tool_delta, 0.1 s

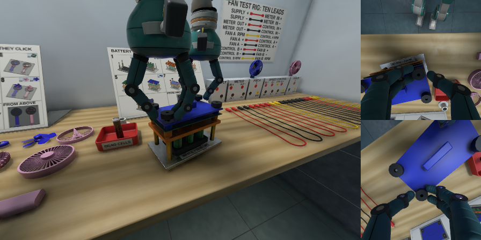R 52 78 338, 0 100 0, -99 0 11, 23, tips 0 -21 145, 12 19 146, -12 20 146. L -29 77 206, 0 100 0, -96 0 -27, 25, tips 0 20 145, 12 -22 146, -12 -21 146. Head -6 25. Camera 203, 0 42 91, 100 0 0

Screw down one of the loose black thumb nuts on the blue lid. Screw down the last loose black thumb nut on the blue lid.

R500500500500500486503t500500500i500503500m500500500 L500499500500500486501t500502501i500501501m500500500
